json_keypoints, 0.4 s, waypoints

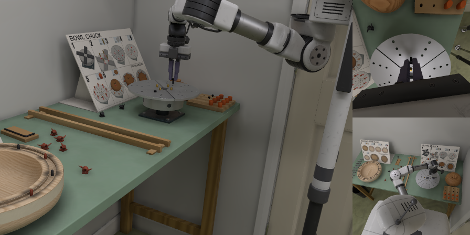R 711 -70 138, 0 0 -100, -97 -23 0, 9. Base. Camera 92 1239 468, 39 -86 -32, -90 -44 8
{"arm": {"points": [711.7, -70.1, 258.5, 725.6, -66.8, 138.4, 697.3, -73.5, 138.5]}, "base": [0.0, 0.0, 0.000]}

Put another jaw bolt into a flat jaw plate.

{"arm": {"points": [712.0, -69.8, 251.7, 721.5, -67.5, 131.7, 702.1, -72.1, 131.7]}, "base": [-0.6, 0.3, 0.000]}
